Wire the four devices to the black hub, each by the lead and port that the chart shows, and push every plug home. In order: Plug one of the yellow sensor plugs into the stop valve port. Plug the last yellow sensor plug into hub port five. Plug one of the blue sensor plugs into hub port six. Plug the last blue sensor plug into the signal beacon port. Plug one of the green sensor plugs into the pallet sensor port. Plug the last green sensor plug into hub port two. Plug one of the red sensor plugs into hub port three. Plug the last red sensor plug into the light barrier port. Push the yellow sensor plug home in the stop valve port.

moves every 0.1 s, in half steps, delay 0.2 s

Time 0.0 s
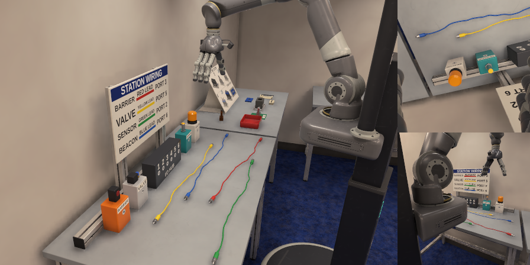C523 R514580609500600500442500419152t500408676i530590678m500590678r470590678e604493573

hold
B497500505
B488500517
B477499533
R504496492 B467499548
B459498558
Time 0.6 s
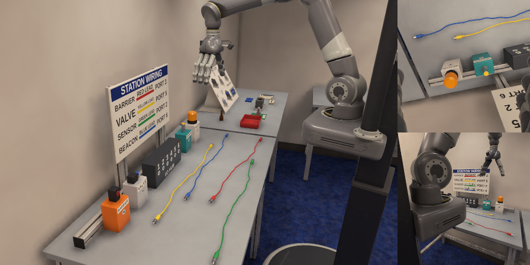C523 R514581603500600499445499417152t500408676i530590678m500590678r470590678e605493571

R502498499 B455497565
B454497567
R502500499 B457497561
B462498554
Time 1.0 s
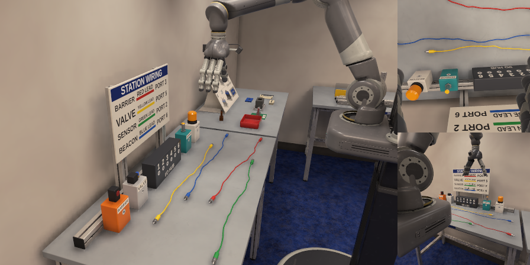C523 R519580566500600500461500408152t500408676i530590678m500590678r470590678e613493553

B470499542
R498500504 B480499528
B491500514
R497502505 B504500511
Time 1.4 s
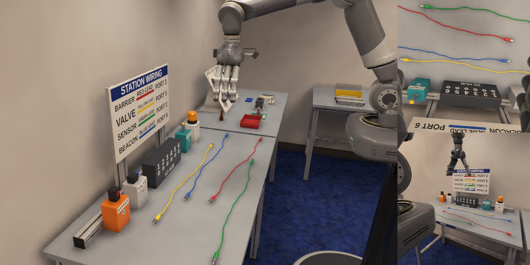C523 R530580538500600500476500403152t500408676i530590678m500590678r470590678e625493538

B518500522
R494502499 B531501540
B542502554
R498502494 B548502562
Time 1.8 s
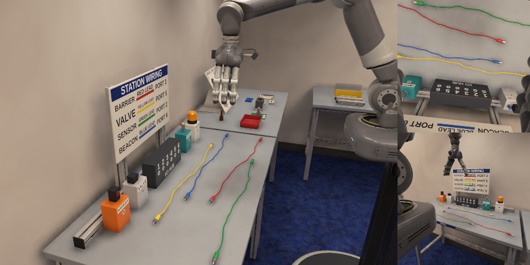C523 R522580528500600499483499401152t500408676i530590678m500590678r470590678e619493534

R499502498 B550503564
B549503563
B543502554
B533501542
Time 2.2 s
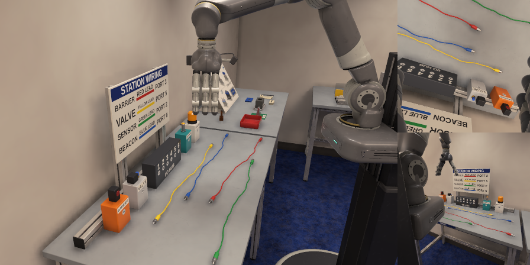C523 R502580498500600500503500400152t500408676i530590678m500590678r470590678e595493523

B521501528
R505496503
R504498505
hold
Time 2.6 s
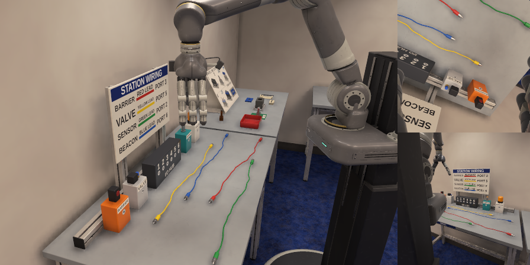C523 R494581484500600500512500401152t500408676i530590678m500590678r470590678e585493517

hold
hold
hold
hold
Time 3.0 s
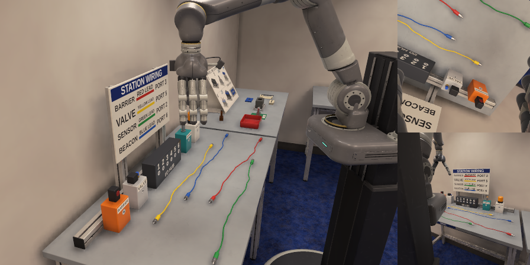C523 R494581485500600500511500401152t500408676i530590678m500590678r470590678e585493518

hold
hold
hold
hold
R500508500e500508500
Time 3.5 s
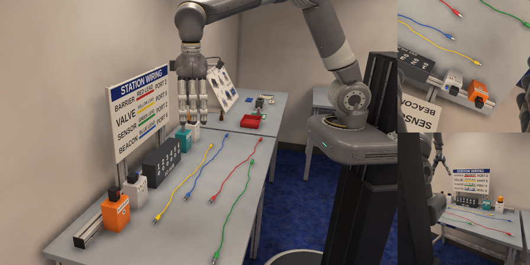C523 R494580485500600500511500401152t500408676i530590678m500590678r470590678e585493518

R500520500e500520500
R500532500e500532500
R500540500e500538500
R500550500e498542501
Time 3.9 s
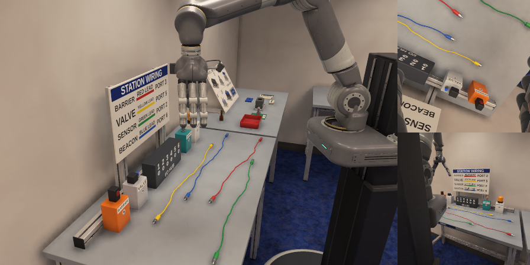C523 R494585485500600500511500401152t500408676i530590678m500590678r470590678e585497518

R500550500e498542501
R500542500e500540500
R500538500e502538499
R500536500e502538499
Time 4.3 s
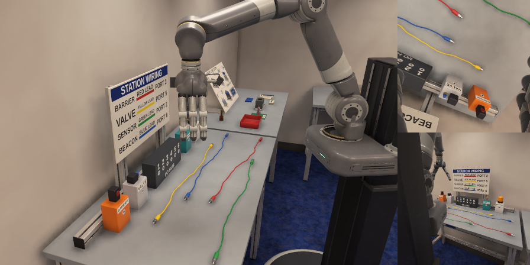C523 R494595485500600500511500401152t500408676i530590678m500590678r470590678e585506518

R500536500e500538500
R500538500e500538500
R501538502e500538500
R500536500e500538500
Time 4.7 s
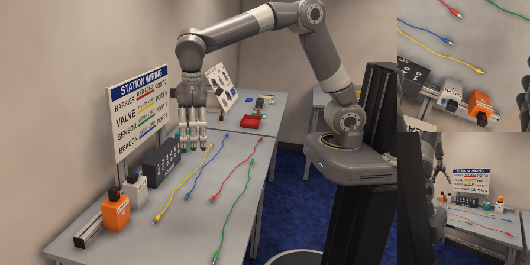C523 R494604485500600500511500401152t500408676i530590678m500590678r470590678e585515518

R500536500e500538500
R500538500e500538500
R500540500e500540500
R500538500e500540500
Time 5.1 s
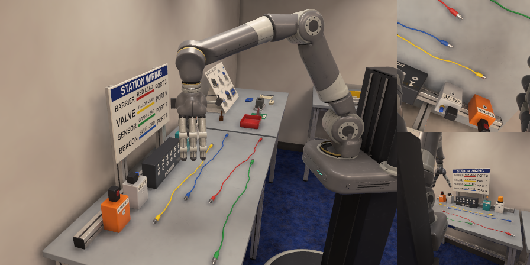C523 R494612485500600500511500401152t500408676i530590678m500590678r470590678e585523518

R500534500e501540502
R500526500e503538500
R501514502e502524499
hold
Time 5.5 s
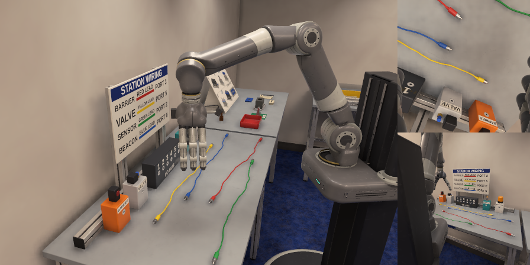C523 R494620485500600500511500401152t500408676i530590678m500590678r470590678e585532518

R500500500
hold
hold
hold
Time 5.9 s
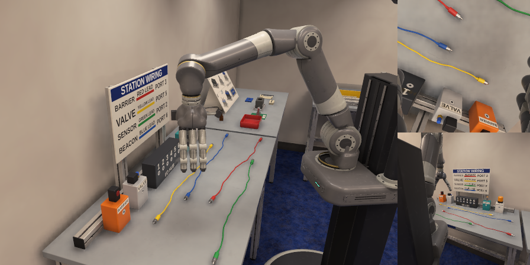C523 R494620485500600500511500401152t500408676i530590678m500590678r470590678e585533518

Ri500502499r500502499
Ri500511495r500511495
Ri500517491r500517491
Ri500523487r500523487
Ri500521487r500521487
Ri500519487r500519487
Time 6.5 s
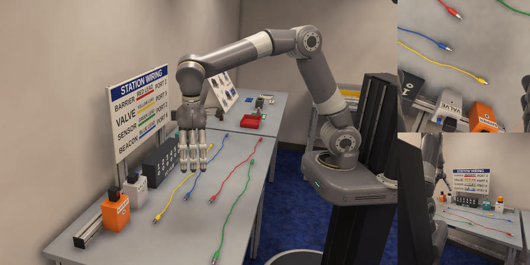C523 R494620485500600500511500401152t500408676i530599674m500590678r470599674e585533518

hold
hold
Ri500502498r500502498
R495508497500492500500t500509500m500492500
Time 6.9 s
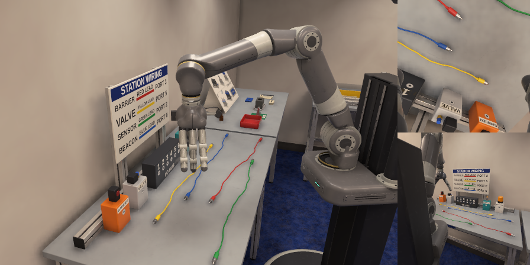C523 R494620485500600500511500401152t500407676i530623659m500590678r470623659e585533518

R484520490498480501500t500512500m500488500
R472532482498466504500t500511500m500489500
R462544477498454504500t500509499m500490499
R456550472495446504500t500508499m500489499
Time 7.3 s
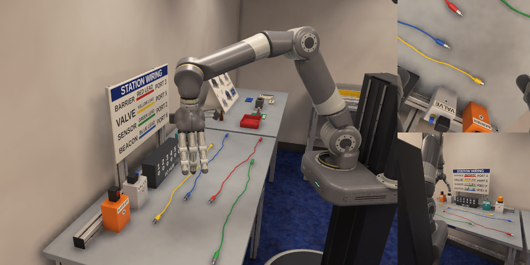C523 R491624483499600499526499403138t500418677i530622659m500579679r470622659e582535518

R453556472495442504500t500507500m500489500
R453556472495442504500t500507500m500488500
R454554470495442504500t500507500m500487500
R453554472494442505500t500507500m500488500
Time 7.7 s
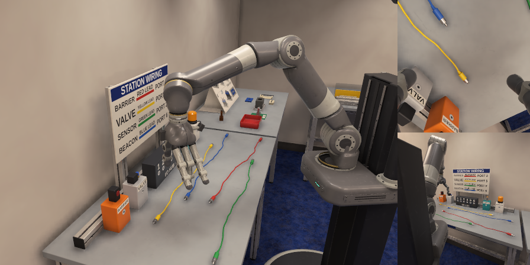C523 R481636477499600496565497424117t500426676i530622659m500566678r470622659e569544518

R453554472493442504500t500508499m500488500
R457556473494446502500t500508499m500488499
R462560477494452502500t500509500m500488495
R473562483497466503500t500509500m500488489
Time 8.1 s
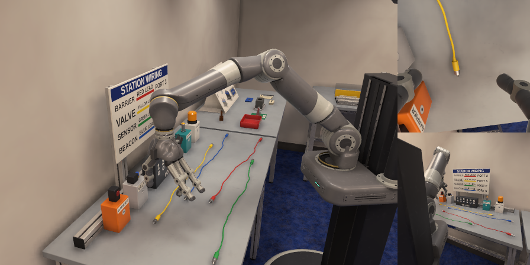C523 R471649471500600491591496459093t500435676i530622659m500551678r470622659e557557518

R485558492497482503500t500510500m500486483
R495548497t500510500m500489487
R498534501t500510500m500489493
R498520501t500512493m500490498
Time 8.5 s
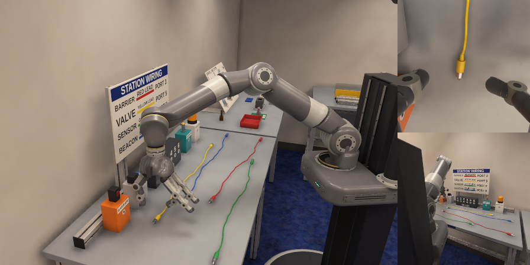C523 R467661468502599489597496476066t500445676i530622659m500534662r470622659e551566518

R500510500t500512488m500494499
Rt500512484m500495499
Rt500512487m500496500
Rt500509492
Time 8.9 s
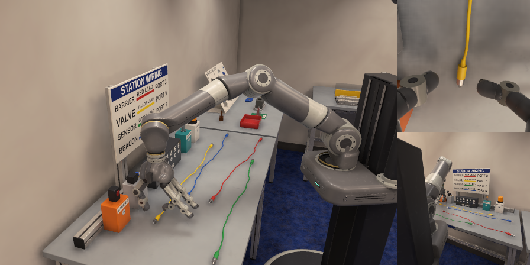C523 R467664468501599489597496476042t500460666i530622659m500526660r470622659e550567518

Rt500507497
Rt500506500
Rt500505501
Rt500503500
